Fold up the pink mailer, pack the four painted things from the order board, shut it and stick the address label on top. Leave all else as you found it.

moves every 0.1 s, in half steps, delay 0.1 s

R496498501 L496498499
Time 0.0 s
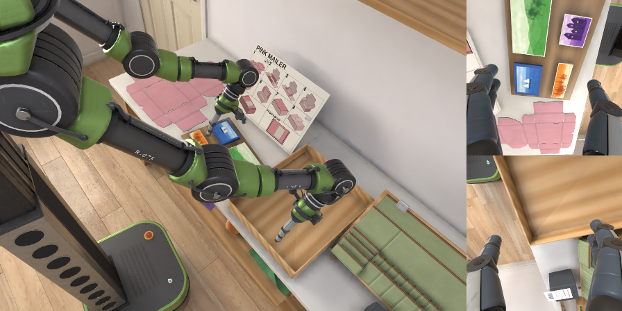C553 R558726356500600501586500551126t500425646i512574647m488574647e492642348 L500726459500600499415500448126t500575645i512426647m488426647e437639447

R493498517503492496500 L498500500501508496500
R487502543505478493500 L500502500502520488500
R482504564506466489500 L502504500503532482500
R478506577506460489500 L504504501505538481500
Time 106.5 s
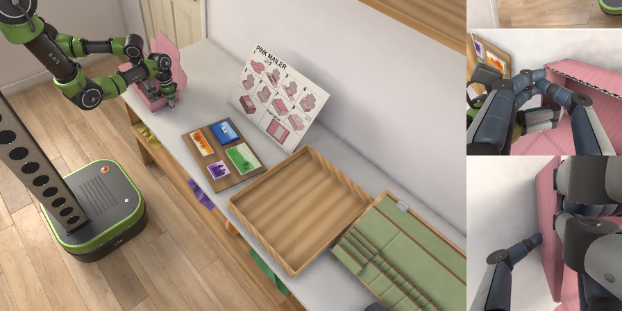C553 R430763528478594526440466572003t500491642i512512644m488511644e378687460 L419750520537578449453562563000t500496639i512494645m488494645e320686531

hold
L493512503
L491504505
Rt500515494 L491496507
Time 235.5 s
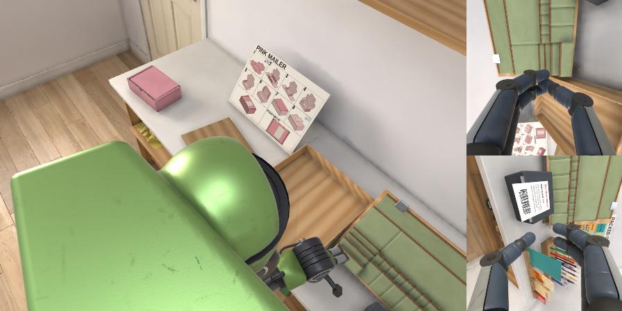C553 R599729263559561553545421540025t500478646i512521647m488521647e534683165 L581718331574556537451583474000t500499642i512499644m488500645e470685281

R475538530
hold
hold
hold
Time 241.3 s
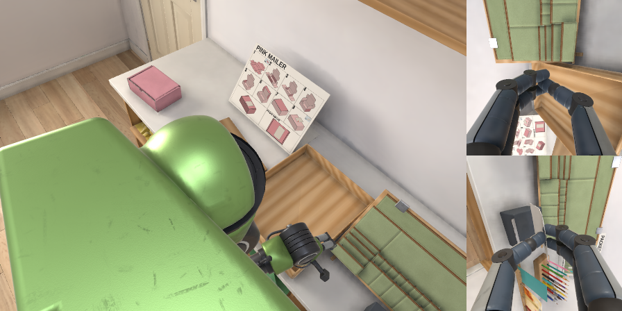C553 R591720284555561557544421543000t500495644i512506646m488507646e535686183 L573718342573556539451583473000t500499642i512499644m488500645e463685290

B496554516
B495559518
B494562519
B494564520
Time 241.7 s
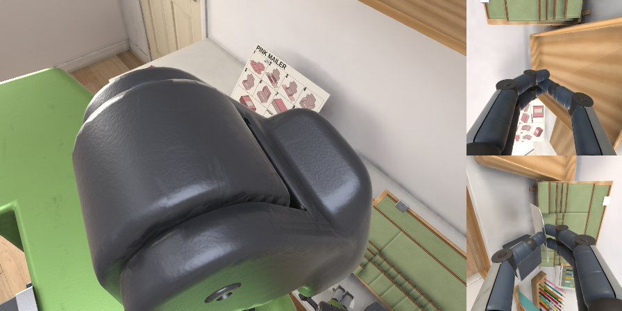C553 R576720308552561559541421545000t500494644i512506646m488507646e524686204 L555718365571556543453583471000t500499642i512499644m488500645e447685308

B494567521
B494568521
B494567520
B494566520
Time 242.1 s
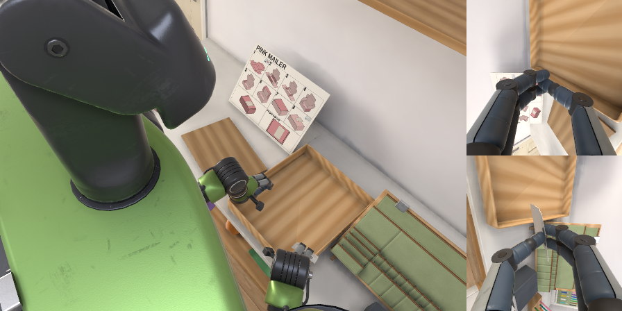C553 R555720336548561562538421548000t500494644i512506646m488507646e510686229 L530718392568556547455583468000t500499642i512499644m488500645e427685328

B494564520
B494561519
B495556517
B495551516
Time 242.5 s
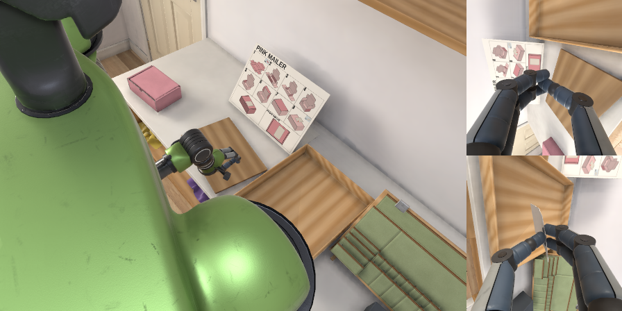C553 R533720363545562565535421550000t500494644i512506646m488507646e495686253 L505718417566556551457583465000t500499642i512499644m488500645e406685347

B496546514
B497539512
B498532510
B498525508
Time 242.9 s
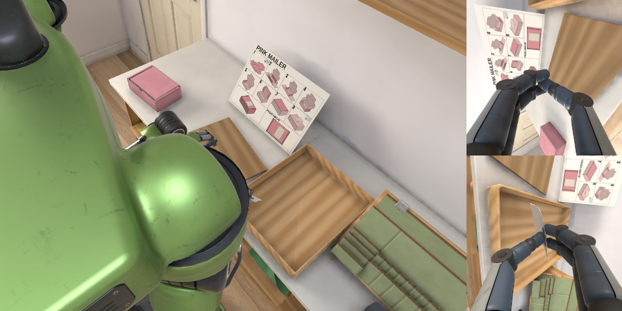C553 R516719381542561567533421552000t500494644i512506646m488507646e483686269 L485718434563556554459583463000t500499642i512499644m488500645e390685359

B498517505
B499508502
B501504501
B502508503
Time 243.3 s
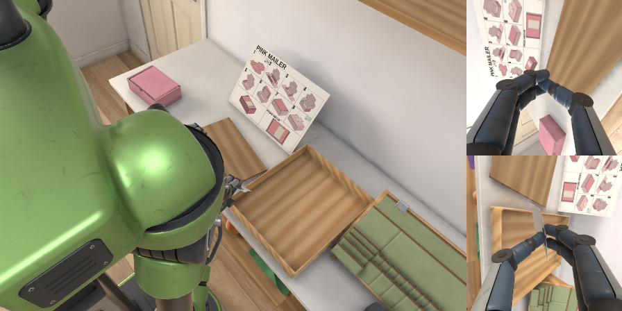C553 R509719388541562567532421552000t500494644i512506646m488507646e478686275 L478718440563556555459583462000t500499642i512499644m488500645e383685364

B503516506
R497500506500500500500t500508497i500486493m500487493 B505524508
B506532510
B508540513
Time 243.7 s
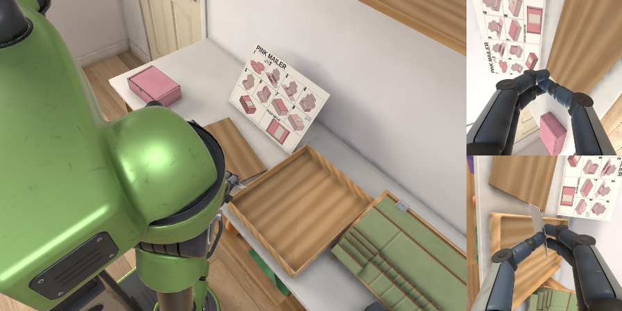C553 R506720393539561569532421552000t500494644i512506646m488507646e476686282 L474718445561556556459583462000t500499642i512499644m488500645e380685369

B509547515
B510552517
B510556519
B511560520
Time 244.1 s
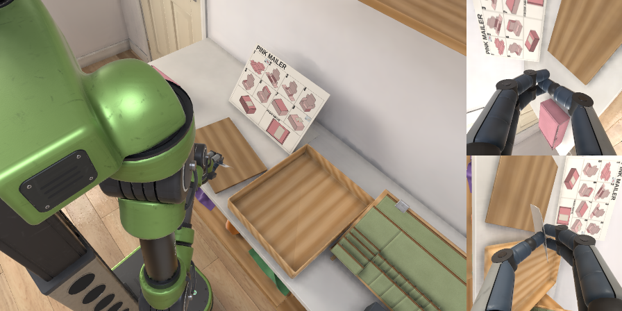C553 R494720411537561570530421554000t500494644i512506646m488506646e467686301 L460718462559556558461583460000t500499642i512499644m488500645e367685383

B512564521
B512566522
B512567522
B512567522
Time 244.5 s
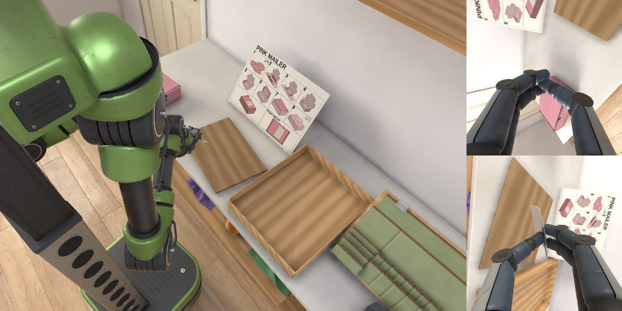C553 R471720441532561572526421556000t500494644i512506646m488506646e453686327 L434718490555556562464583458000t500499642i512499644m488500645e349685403

B512567522
B512564521
B511561520
B510557519
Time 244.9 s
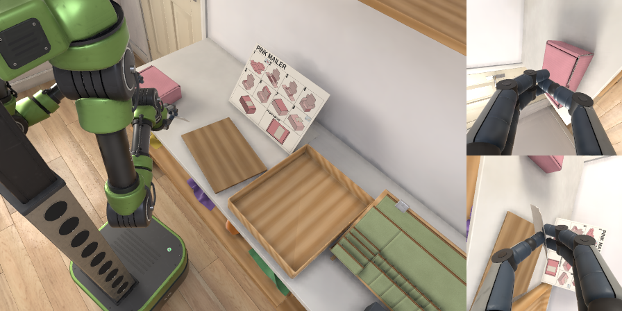C553 R447720469527561574522421557000t500494644i512506646m488506646e437686353 L406718515551556566467583455000t500499642i512499644m488500645e328685422

B510552517
B509546515
B508540513
B507533511
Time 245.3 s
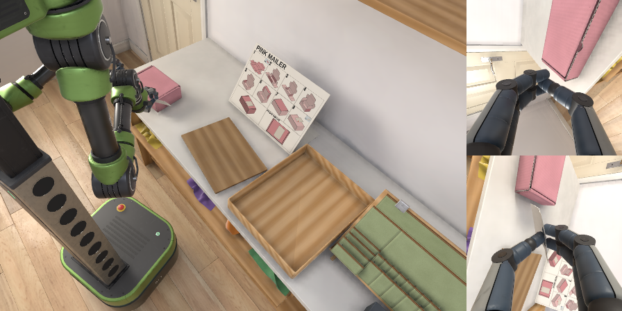C553 R427720490523561575519421559000t500494644i512506646m488506646e423686373 L384718533547556568469583453000t500499642i512499644m488500645e310685436

B505526508
B503518506
B502509503
hold
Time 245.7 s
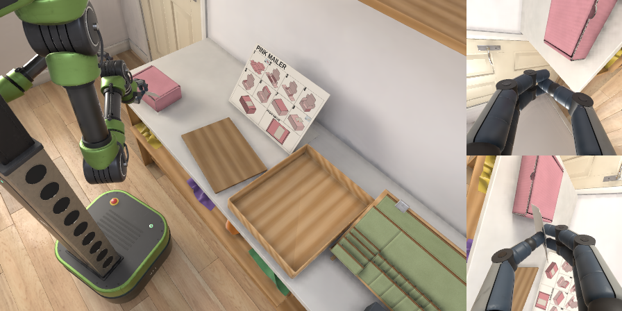C553 R416720500521562576517421559000t500494644i512506646m488506646e416686383 L372719542546556569471583453000t500499642i512499644m488500645e301685443

hold
hold
hold
hold
